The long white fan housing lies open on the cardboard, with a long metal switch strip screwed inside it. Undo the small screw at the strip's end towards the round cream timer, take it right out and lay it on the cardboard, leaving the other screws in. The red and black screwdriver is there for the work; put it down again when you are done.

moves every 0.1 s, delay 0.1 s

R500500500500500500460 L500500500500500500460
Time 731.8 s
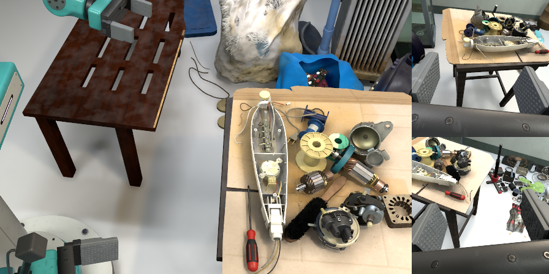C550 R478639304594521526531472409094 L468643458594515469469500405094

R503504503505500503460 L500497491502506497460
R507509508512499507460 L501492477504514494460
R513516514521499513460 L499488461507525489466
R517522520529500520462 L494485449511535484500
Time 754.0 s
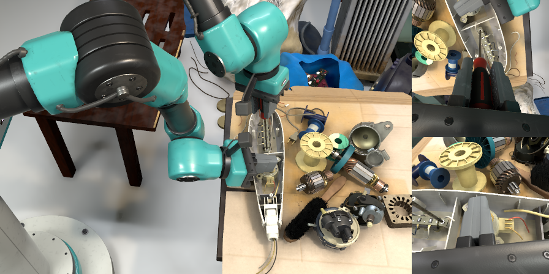C550 R544690388596524514515498401000 L536659404515599498413514547021

L501503501493448501500
L501503501493449501500
L501503501493450501500
L501503501496466501500
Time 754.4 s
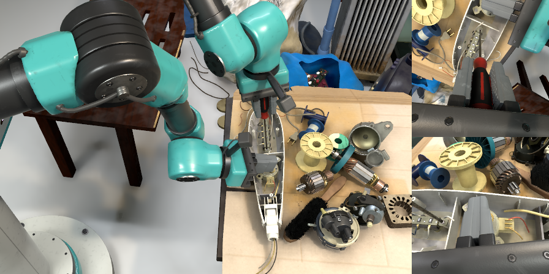C550 R544690388596524514515498401000 L536659404516599498405515471021

L501503501499486500500
hold
L501503501501499500500
hold
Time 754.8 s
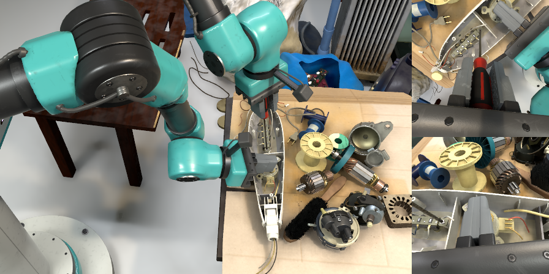C550 R544690388596524514515498401000 L536659404516599498418512444021

hold
L500500500500500500500
hold
hold
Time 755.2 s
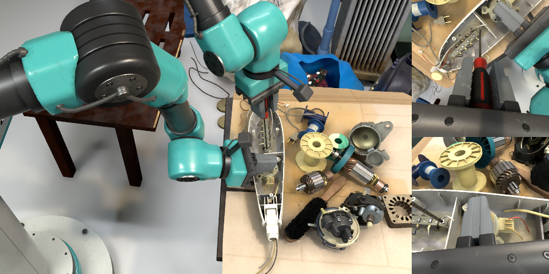C550 R544690388596524514515498401000 L536659404516599498418512444021

hold
L501500500500500500515
L501500500500500500513
hold
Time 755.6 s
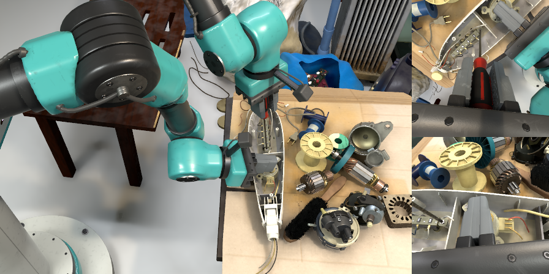C550 R544690388596524514515498401000 L536659404516599498418512444025

hold
L500501500500500500514
L500501500503513500500
L500501500506533499500
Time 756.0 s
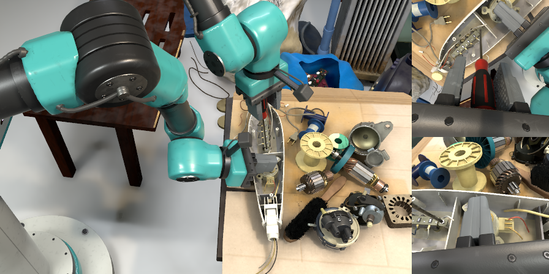C550 R544690388596524514515498401000 L536659404516599498417513446041

L500501500508546499500
L500501500508550500500
L500501499508550500500
L500501500508550499500
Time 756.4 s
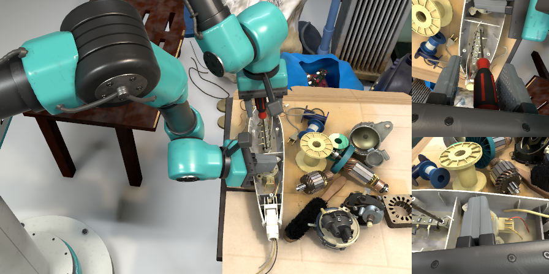C550 R544690388596524514515498401000 L536659404516599499402516513048

L500501500508549499500
L500501500508550500500
L500501500508549500500
L501501500508549499500
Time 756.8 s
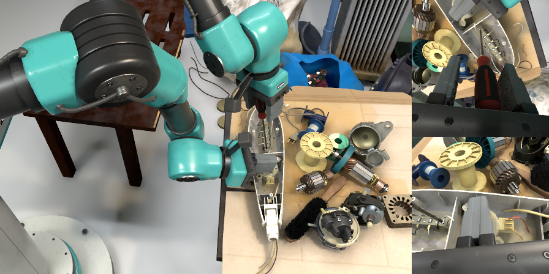C550 R544690388596524514515498401000 L536659404516599499439511579048

L501501500508550499500
L500501500508551500500
L500501500508552500500
L500501500508553499500
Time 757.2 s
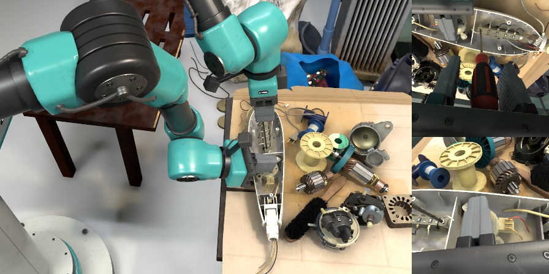C550 R544690388596524514515498401000 L536659404515599499511499599048

L500501500509553499500
L501501500509552499500
L501501500508552499500
L500501500508552500500
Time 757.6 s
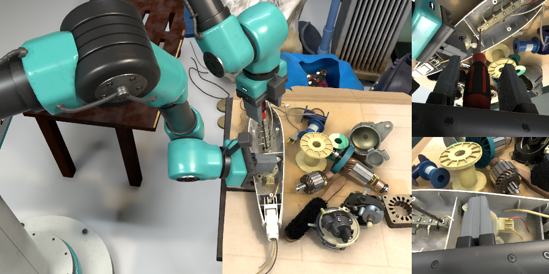C550 R544690388596524514515498401000 L536659404516599499579488560048

L500501500509552500500
L500501500509552499500
L500501500508552499500
L501501500508551499500
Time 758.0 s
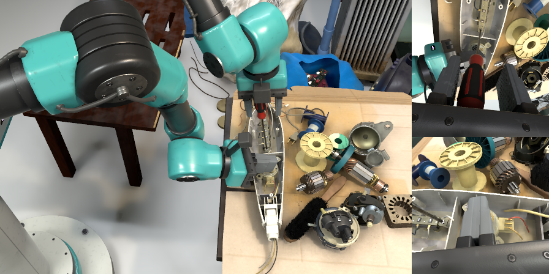C550 R544690388596524514515498401000 L536659404516599500597484484048

L501501500508552499500
L500501500508551500500
L500501500508551499500
L501501500508551499500
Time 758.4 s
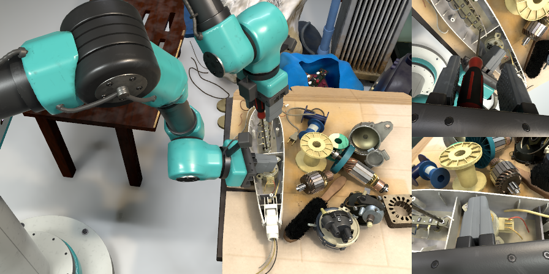C550 R544690388596524514515498401000 L536659404516599499556490418048

L501501501509551499488
L500501500508551499500
L500501500508551500500
L501501500506539500473
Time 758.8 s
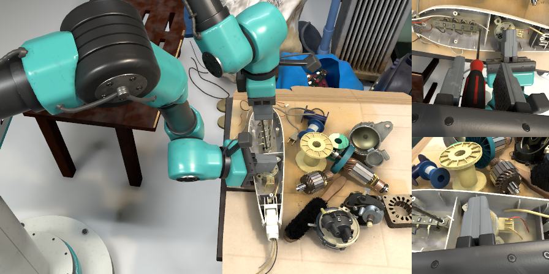C550 R544690388596524514515498401000 L536659404516599499482502402036

L501501500503518500500
L500501500
L500501500500499500500
L500501500500497500500
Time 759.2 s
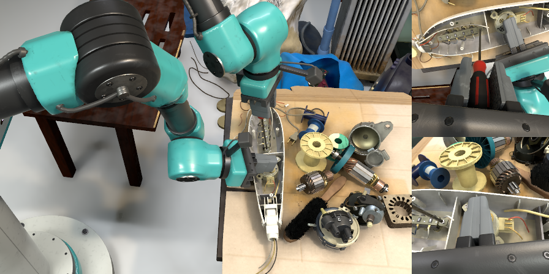C550 R544690388596524514515498401000 L536659404516599499458506410024

L500501500499496500500
L500501500497485500500
L501501500495466501500
L501500500493454501500
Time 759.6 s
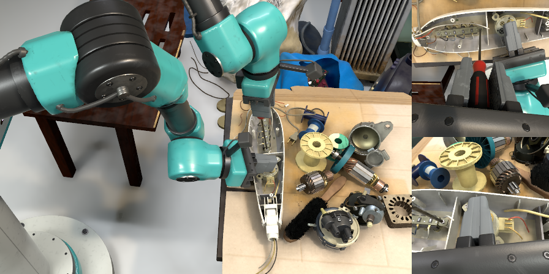C550 R544690388596524514515498401000 L536659404516599499474503403023

L500501500492449501500
L500501500492448500500
L500501500492449501500
L501500500492450501500
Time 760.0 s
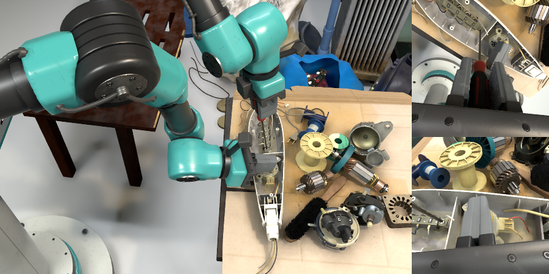C550 R544690388596524514515498401000 L536659404516599500549492413023

L500501500492448501500
L500501500492449501500
L500501500492450501500
L500501500492449501500
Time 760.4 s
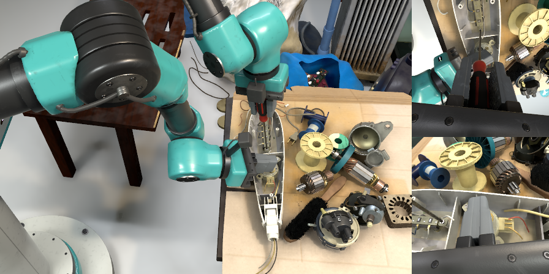C550 R544690388596524514515498401000 L536659404516599500595485474023

L500501500492449501500
L500501500492450501500
L500501500492449501500
L500501500492450501500
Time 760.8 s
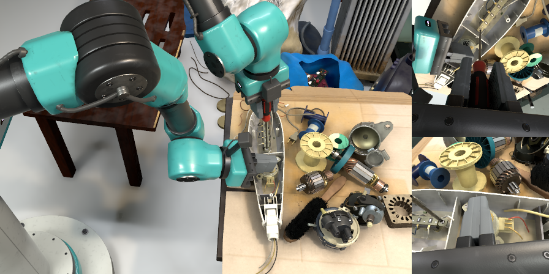C550 R544690388596524514515498401000 L536659404516599499586487550023

L500501500492449501500
L500501500492450501500
L501501500492450501500
L501501500492449501500
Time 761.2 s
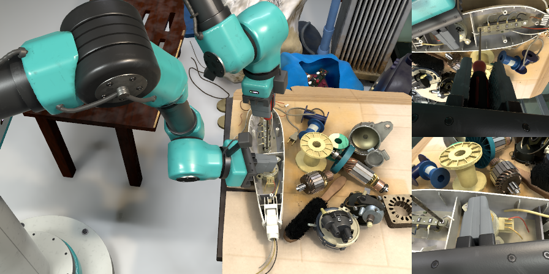C550 R544690388596524514515498401000 L536659404516599499525497597023

L500501500492450500500
L500501500492449500500
L501500500492450501500
L501500500492449501500
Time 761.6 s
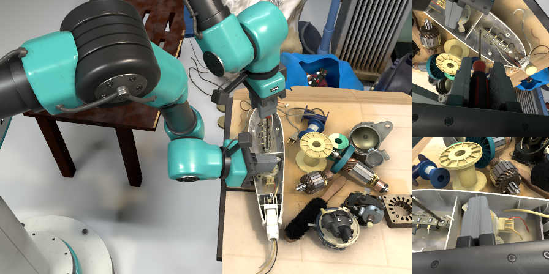C550 R544690388596525514515498401000 L536659404516599499450509586023

L500501500492449500500
L500501500492449500500
L501500500492449501500
L501500500492450501500
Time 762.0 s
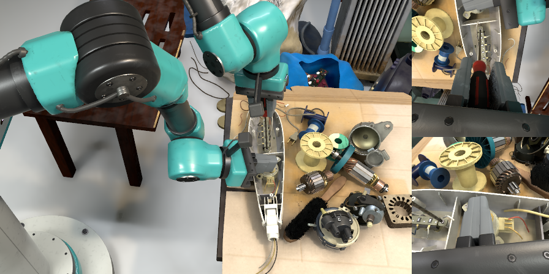C550 R544690388596524514515498401000 L536659404516599499404516525023

L500501500492449500500
L500501500492451500500
L501501500495469500500
L501501500498489500500
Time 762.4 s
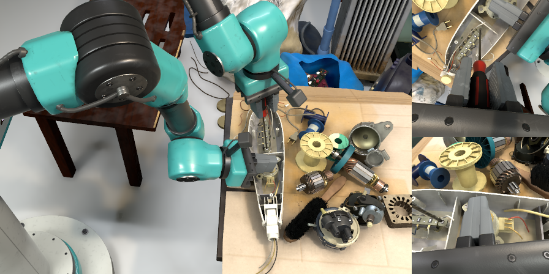C550 R544690388596524514515498401000 L536659404516599499412514454023

hold
hold
L500501500500500500515
L500501500500500500511
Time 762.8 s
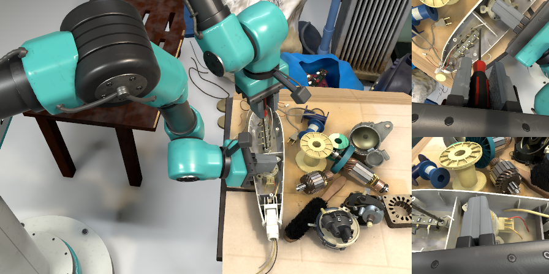C550 R544690388596524514515498401000 L536659404516599499415513449025

R499509500
hold
L501500500502510500514
L501500500505530499500
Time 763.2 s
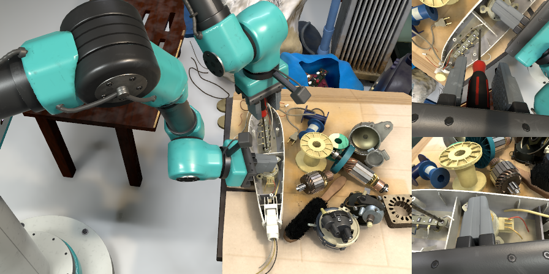C550 R544690388596525514515498401000 L536659404516599499414513451034

L500500500507545499500
L500499501508549500500
L500500500508549500500
L500500500508550499500
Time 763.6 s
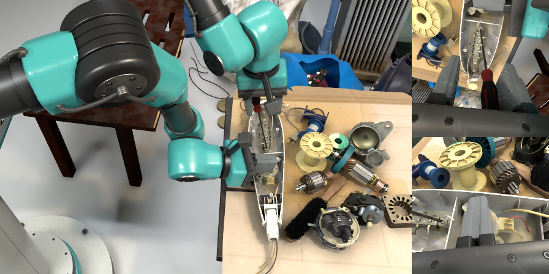C550 R544690388596525514515498401000 L536658404516599499403516516048

L500500500508550499500
L501500500508549500500
L501500500508550500500
L500500500507550500500
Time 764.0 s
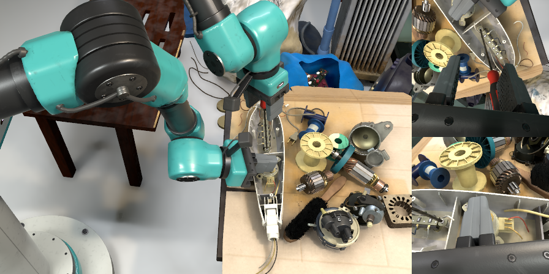C550 R544690388596525514515498401000 L536658404516599499441510580048

L500500500508550499500
L501501500508551499500
L501500500508551499500
L500500500508551499500
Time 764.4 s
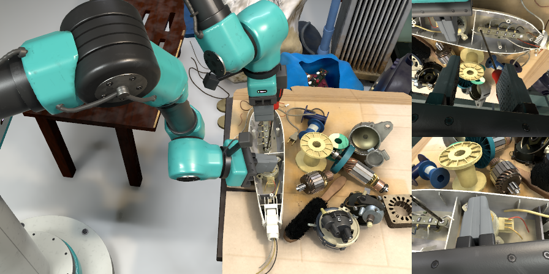C550 R544690388596525514515498401000 L536658404516599499516499599048

L500500500508551499500
L501500500509553499500
L501500500509552499500
L500500500509552499500
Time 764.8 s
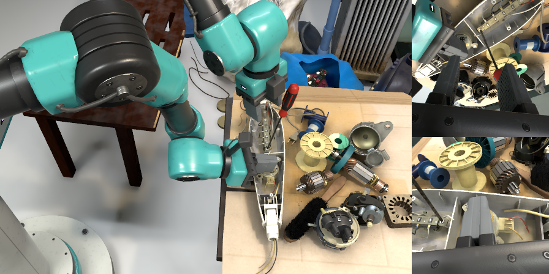C550 R544690388596525514515498401000 L536658404516599499581487557048

L500500500508552499500
L501500499508552500500
L501500499508551500500
L500501500508552499500
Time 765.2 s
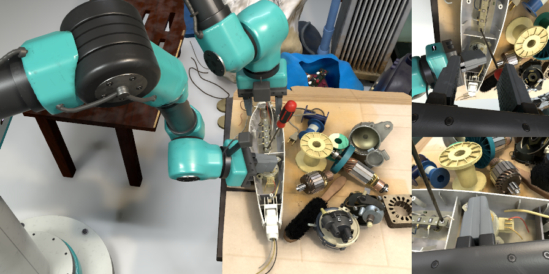C550 R544690388596525514515498401000 L536658404515599499597485481048

L500501500508552499500
L500500500509553499500
L500500499509553499500
L500500500508552499500
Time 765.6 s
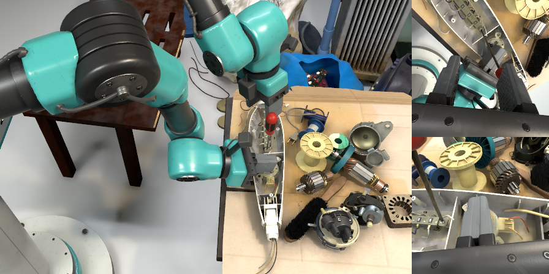C550 R544690388596524514515498401000 L536658404516599500554491416048

L501501500508552499488
L501501500508551500500
L500500500508550500500
L500500500506541499473
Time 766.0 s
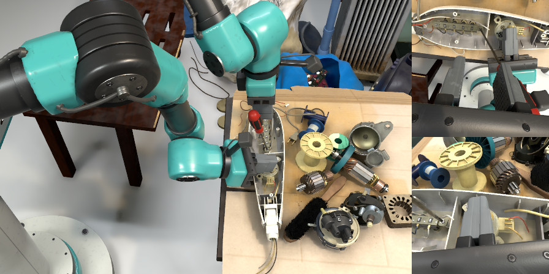C550 R544690388596524514515498401000 L536659404516599499478503403036

L500500500503522499500
L500500500501505500500
L501500500500499500500
L501501500500498500500
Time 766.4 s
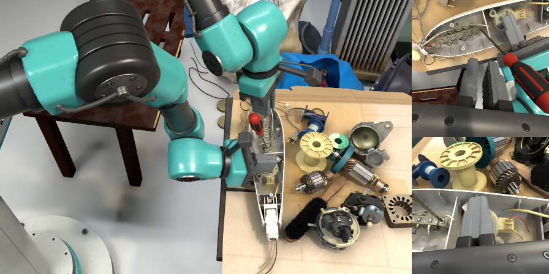C550 R544690388596524514515498401000 L536658404516599499451507413011

L500501500499497500500
L500500500498488500500
L500500500495469501500
L500500500493455501500
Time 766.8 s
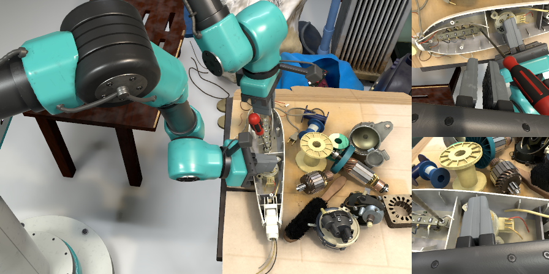C550 R544690388596524514515498401000 L536658404516599499465505406011

L500500500492450501500
L500500500492449501500
L501500500492448501500
L501500500492449501500
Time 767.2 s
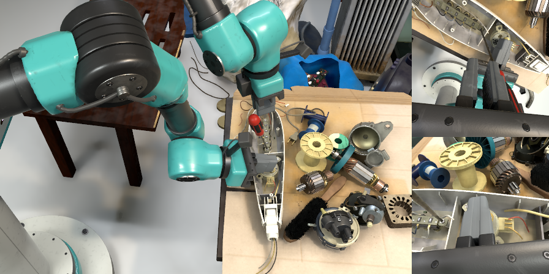C550 R544690388596524514515498401000 L536658404516599499541493409011

L500500500492449501500
L500501500492448500500
L500500500492449500500
L500500500492449501500
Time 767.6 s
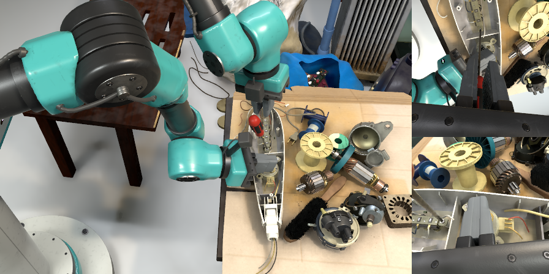C550 R544690388596524514515498401000 L536658404516599500592485465011

L500500500492449501500
L500501500492448501500
L500500500491448501500
L501500500491448501500
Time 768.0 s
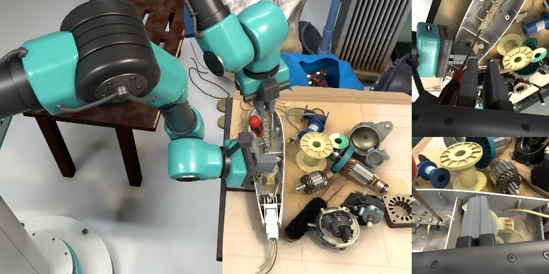C550 R544690388596524514515498401000 L536658404515599500589486543011

L501500500492449501500
L500501500492450501500
L500500500492449500500
L500500500492449501500
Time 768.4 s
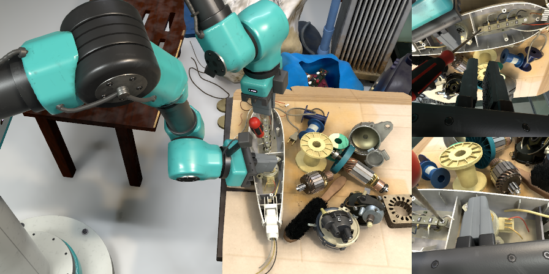C550 R544690388596524514515498401000 L536658404516599499533496594011

L500500500492449501500
L500500500492449501500
L500500500492448501500
L501500500492448501500
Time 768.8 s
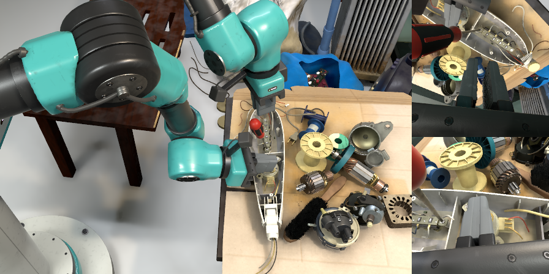C550 R544690388596524514515498401000 L536658404515599499457508590011

L501500500492448500500
L500500500492449500500
L500501500491449501500
L500501500491448501500
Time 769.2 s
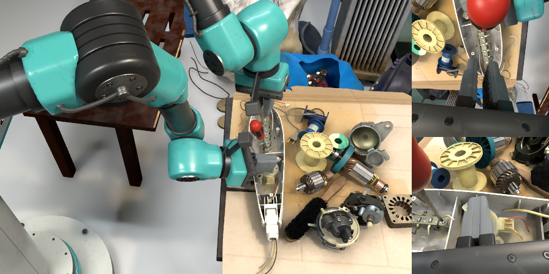C550 R544690388596524514515498401000 L536658404516599499406515531011

L500500500492449501500
L500499500492450501500
L500500500495465500500
L500501500498485500500
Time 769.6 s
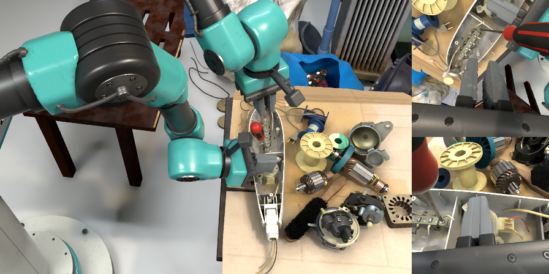C550 R544690388596524514515498401000 L536658404516599499411514457011

hold
L501500500500500500500
hold
hold
